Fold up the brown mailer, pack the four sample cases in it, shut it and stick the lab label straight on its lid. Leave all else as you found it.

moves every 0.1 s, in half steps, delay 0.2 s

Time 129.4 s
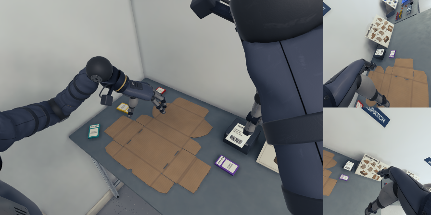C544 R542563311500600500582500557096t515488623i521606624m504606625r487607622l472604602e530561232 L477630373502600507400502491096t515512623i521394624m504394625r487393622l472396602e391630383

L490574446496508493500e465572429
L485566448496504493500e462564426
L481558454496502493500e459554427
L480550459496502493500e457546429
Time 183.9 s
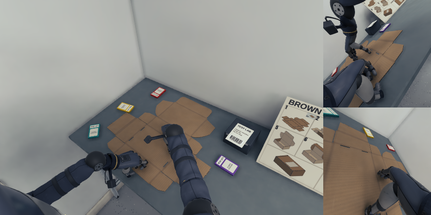C544 R491698397500600503479497598096t516489622i521606624m504606625r487607622l472604602e514642296 L458703363512599507413514453012t517472605i518434607m507456574r490460566l478461559e366661304

Rm502491502 Lt500501502
Lt499500502
L511518513t498499502
Rt504502500
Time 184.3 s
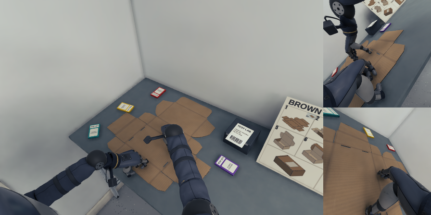C544 R490698397501600503479497598096t515490622i521606624m503606625r487607622l472604602e514642296 L458702363512599507413514452015t519475606i517433608m507456574r490460566l478461559e367661304

Lt497498502
Rt504501500 Lt497497502
Rm502490503
Lt497496501
Lt497495501
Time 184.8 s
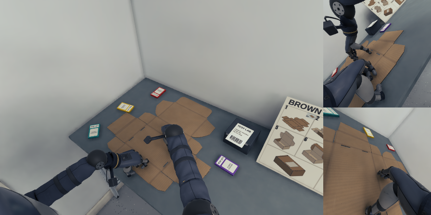C544 R491698397501600503479497598096t515490622i521606624m504607625r487607622l472604602e514642296 L458702363512599507413514452016t518476607i517433608m507456574r490460566l478461559e368661305

Lt497494501
R504542493m502489502 Lt497493501
hold
Lt498492500
Rm502489501 Lt498491500
Lt498491499
L507516514t498490499
L505512514503500497500
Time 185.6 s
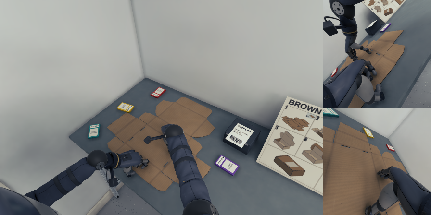C544 R491698397501600503480497598096t515490622i521606624m504607625r487607622l472604602e514642296 L459702363512599506413513452016t517476606i517433608m507456574r490460566l478461559e368661304

L505508514503500495500t498490498
R505540491 L507504512504500493500
L507502512t498490498
R503540490m502490502 L505498512504500493500
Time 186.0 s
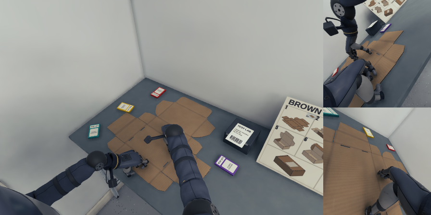C544 R491698397500600503480497598096t516490622i521606624m504606625r487607622l472604602e514642296 L458702363514599508414516452015t517475606i517433608m507456574r490460566l478461559e367661303

hold
hold
hold
hold
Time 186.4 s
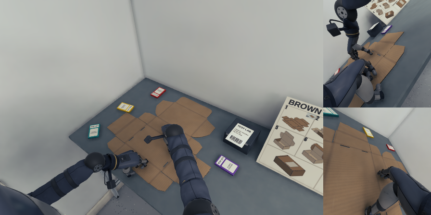C544 R491698397500600503480497598096t516489622i521606624m505606625r487607622l472604602e514642296 L458702363516598509414519452015t517474607i517433608m507456574r490460566l478461559e365661302

hold
Rm501491503
Lt498491497
hold
L507500514
hold
Lt499492498
hold
Rm501492502
L507498512504502493500
L505496512508502484500t498492497
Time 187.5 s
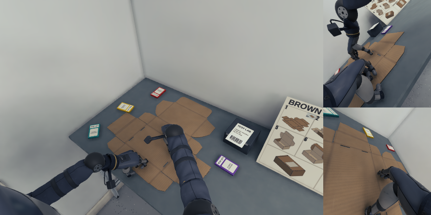C544 R491698397500600503479497598096t516489622i521606624m504606626r487607622l472604602e515642296 L458702363516598509414519452015t517474608i517433608m507456574r490460566l478461559e365660302

L506494510512500476500
L506494510513500474500
L505496512512500478500
L505500512
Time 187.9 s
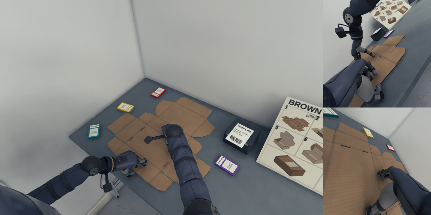C544 R491698397500600503479497598096t516489622i521606624m504606626r487607622l472604602e515642296 L458700363529594516417534455015t517475608i517433608m507456574r490460566l478461559e360659300

hold
Rm501493501
hold
R505540491
Lt499492498
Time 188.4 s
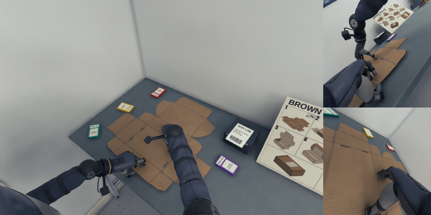C544 R491698397500600503479497598096t516489622i521606624m504606625r487607622l472604602e514642296 L458700363533592519419538456015t517475607i517433608m507456574r490460566l478461559e358658300

hold
hold
Rm501493502
hold
hold
Lt500492498
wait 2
Rm501493503 L507500512505500489500
L507498512509500482500
L505496512511500480500
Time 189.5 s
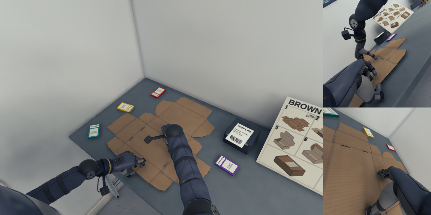C544 R491698397500600503479497598096t516490622i521606624m504606625r487607622l472604602e515642296 L458699363535591519420540456015t517475607i517433608m507456574r490460566l478461559e357658300

L507498512511500480500
L507500512
L507502512502500492500
L509504513
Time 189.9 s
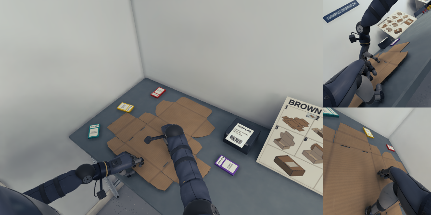C544 R491698397500600503479497598096t516490622i521606624m504606626r487607622l472604602e515642296 L458698363545586525425552459015t518475607i517433608m507456574r490460566l478461559e352656301

hold
Lt499492498
Rm501493501
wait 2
Lt499493498
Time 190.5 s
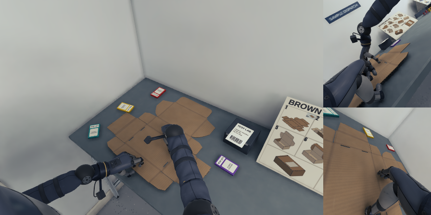C544 R491698397500600503479497598096t516490622i521606624m504606625r487607622l472604602e515642296 L458698363546585525425552459015t517474607i517433608m507456574r490460566l478461559e352656302

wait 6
Lt498493498
hold
L510498515
Rm501493502 L512486516
L517470521
L521456528
L530452537
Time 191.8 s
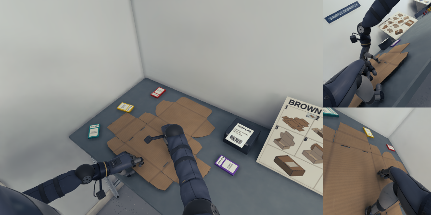C544 R491698397500600503479497598096t516490622i521606624m504606625r487607622l472604602e515642296 L458696363546585525425552459015t517475607i517433608m507456574r490460566l478461559e352656301

L538454545502500499500
L529468541500500500500
L503488521497500505500
R501540490 L468502504493500513500t501503501e483494493
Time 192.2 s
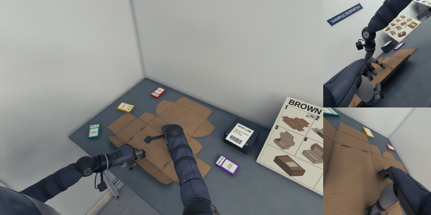C544 R491698397500600503479497598096t516490622i521606624m504607625r487607622l472604602e515642296 L463686369547585526426553459010t516470605i517433608m507456574r490460566l478461559e357658305

Rm500494503 L439512503490500520500t502505501e468488496
L428518514487500526500
L429522527485500527500
Rm501494502 L440530530485500525500
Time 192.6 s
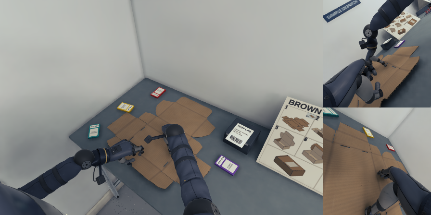C544 R491698397500600503479497598096t516490622i521606624m504606625r487607622l472604602e514642296 L455687369537591521420542457012t517472606i517433608m507456574r490460566l478461559e352656306

L458548520489500518500
L477552510493500511500
L490532506
hold
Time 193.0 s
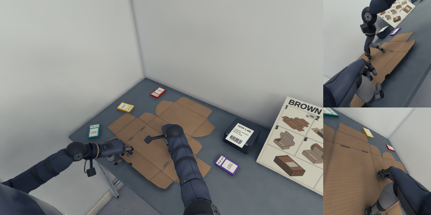C544 R491698397500600503479497598096t516489622i521606624m504606626r487607622l472604602e515642296 L442695373522597512415526453013t517473606i517433608m507456574r490460566l478461559e347653311

Rm502495502
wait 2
R503540488 L505504505
Rm501496502
hold
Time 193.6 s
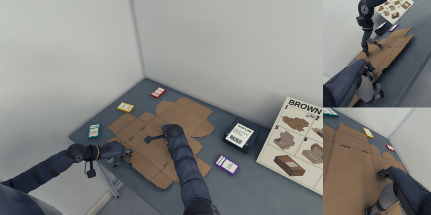C544 R491698397500600503480497598096t516489622i521606624m504606626r487607622l472604602e515642296 L442697373522597512415525453013t517473606i517433608m507456574r490460566l478461559e347653311

Rm501496501 L503502505
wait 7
Rm501496502
hold
hold
hold
L502510507505500491500
L504516509508500484500
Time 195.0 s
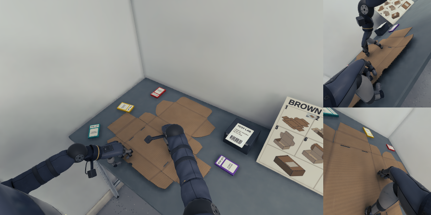C544 R491698397500600503479497598096t516490622i521606624m504606625r487607622l472604602e515642296 L442697373522597512415525453013t517473606i517433608m507456574r490460566l478461559e347653311

R501540490 L502520509511500480500
L501518511511500480500
L506512516506500487500
L515508523
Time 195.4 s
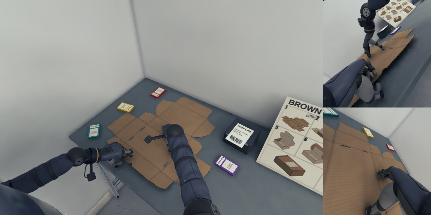C544 R491698397500600503479497598096t516490622i521606624m504606625r487607622l472604602e515642296 L443699374533593518419537456013t517473606i517433608m507456574r490460566l478461559e343651311

L520510526
L521508524499500502500
R503540490 L520496518493502513500t499501501
L519480515485502525500e547524508
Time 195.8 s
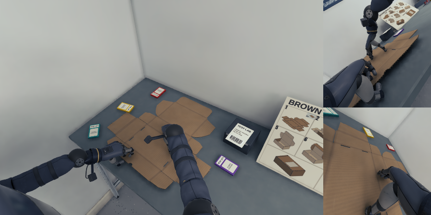C544 R491698397500600503479497598096t516490622i521606624m504607625r487607622l472604602e514642296 L445699378536591520420541456013t518473606i517433608m507456574r490460566l478461559e346652314

L520468520484500531500e556522523
Rm501496502 L521466524484498531500
L528464536489498520500t499499499
L536464545494500509500
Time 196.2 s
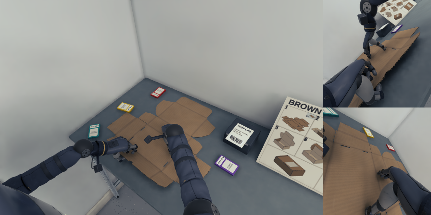C544 R491698397500600503480497598096t516490622i521606624m504606625r487607622l472604602e515642296 L448695380519598511414522454015t517475608i517433608m507456574r490460566l478461559e356656319

L544472553t499498498
L547482558499500502500t499497498
L549498558t499497498
L549512557
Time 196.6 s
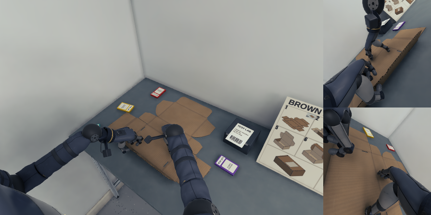C544 R491698397500600503479497598096t516490622i521606624m504607625r487607622l472604602e515642296 L455689388513599507413514453015t518475607i517433608m507456574r490460566l478461559e366656329

L544526553t499496498
L538534545
L523526529t498496499
L512514516t498496499
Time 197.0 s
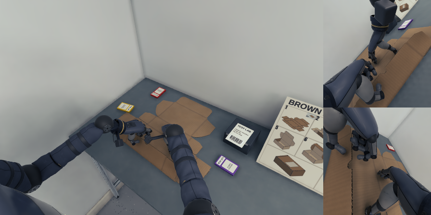C544 R491698397500600503479497598096t516490622i521606624m504607625r487607622l472604602e515642296 L463692398512599507413514453014t518474606i517433608m507456574r490460566l478461559e376655336

hold
Rm503494502
hold
Rm504494502 Lt498495500
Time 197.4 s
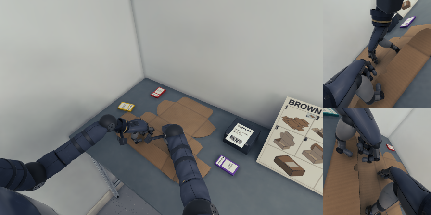C544 R491698397501600503480497598096t515491622i521606624m502608625r487607622l472604602e514642296 L464693399512599507413514452014t518474605i517433608m507456574r490460566l478461559e376655336

Rm504493502
Rm505493502
Lt498495500
hold
Rm505492502
Lt498494501
Lt498495501i500498500
Rm504492501 L494498492500502500500t497504503i499490500
Rm504491501 L468478465500506500500t495511510i498482510
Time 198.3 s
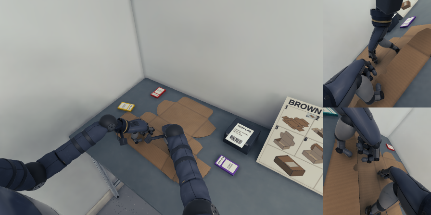C544 R491698397501600503480497598096t516491622i521606624m504608625r487607622l472604602e514642296 L464693399512599507413514452015t517474606i517433608m507456574r490460566l478461559e377655337

R499540489 L441464451498508499500t495520516i498480517
R497540487 L424456453498508499500t495522515i499487514e419492470
L414452467498508499500t501512508i500496506
Rt501502501 L408452480498508501500t504503502i500500501
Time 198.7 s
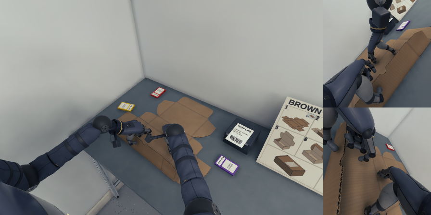C544 R492698397500600503480497598096t517489622i521606624m505606625r487607622l472604602e515642296 L456686391513599507411515456041t512489620i515411622m507456574r490460566l478461559e364654331

Rm503493503 L402464495498508501500t504499500
Rm502493503 L396484503498508501500
L393506513498508499500
L399526523500508500500
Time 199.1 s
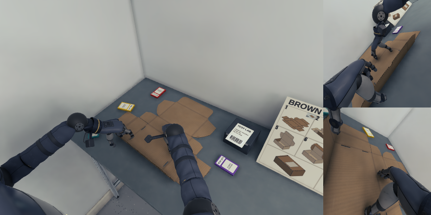C544 R491698398500600503480497598096t517489622i521606624m505605625r487607622l472604602e514642296 L436678387513599506409515461048t515496625i515410625m507456574r490460566l478461559e344646329

Rm503494502 L412548537499508502500e455468490
Rm503494502 L429566547498508501500e485488500
L456558542498506499500
Rm503495502 L482530522
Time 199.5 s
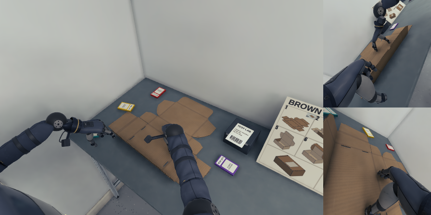C544 R491698397500600503480497598096t516490622i521606624m504606625r487607622l472604602e514642296 L416684392513599505407514466049t515497624i515410625m507456574r490460566l478461559e333639327

hold
hold
hold
hold
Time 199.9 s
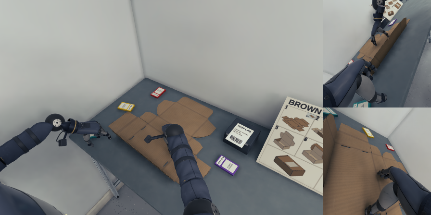C544 R491698397500600503480497598096t516490622i521606624m504606626r487607622l472604602e514642296 L412689396514599505406515468049t515497624i515410625m507456574r490460566l478461559e333639327

hold
Rm503496501
hold
R502542486 L503504505
hold
L512506518499502502500
L523508539499504502500
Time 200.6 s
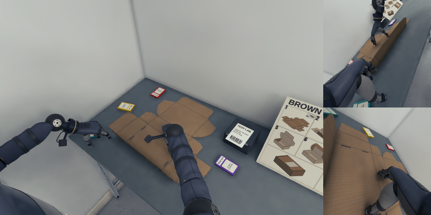C544 R491698397500600503480497598096t516490622i521606624m504606625r487607622l472604602e515642296 L412689396514599505406515468049t515497624i515410625m507456574r490460566l478461559e334639327

R499540487 L532506552
L536502551
L544500545
L555496542
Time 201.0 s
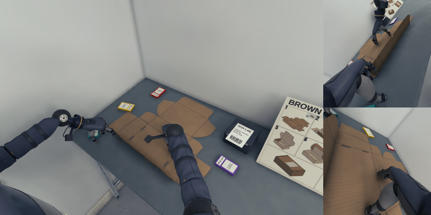C544 R491698397500600503480498598096t516490622i521606624m504606625r487607622l472604602e515642296 L418690404513599504406514470049t515497624i515410625m507456574r490460566l478461559e341641335

Rt503502500m503496502 L565496528i500498500
L573494507
L569494481i500496500
L566494455501502498500i501490500
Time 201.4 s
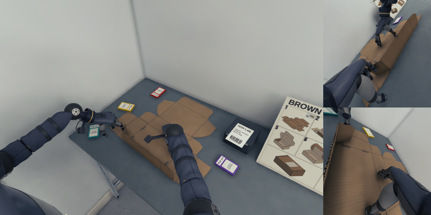C544 R491698397500600503480497598096t516490622i521606624m504607625r487607622l472604602e515642296 L429689409513599504406513469045t515497624i514417626m507456574r490460566l478461559e351644341

L541496461i501494500
L520500480
Rm502495503 L504504499
L498506506
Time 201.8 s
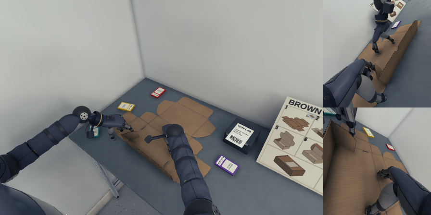C544 R491698397500600503480498598096t517491622i521606624m504607625r487607622l472604602e515642296 L439687401514599505406514470050t515497624i515407626m507456574r490460566l478461559e353646339

R499540489 L498504506
Rm502495502 Li500501500
L501504502498498499500t501498498i500504498
Rm502495501 L507506496498492499500t501492492i500511488
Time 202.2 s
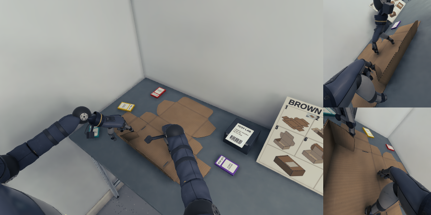C544 R491698397500600503480497598096t516491622i521606624m504607626r487607622l472604602e515642295 L439687401514599505406515470050t515497624i515407626m507456574r490460566l478461559e353646339

L513506489500488500500t501488483i501513483
Rm502495501 L516506486500486500500t500491485i501511486
L516504486501486498500t500491490i501510493
L516504486501486498500t499502501i501510498
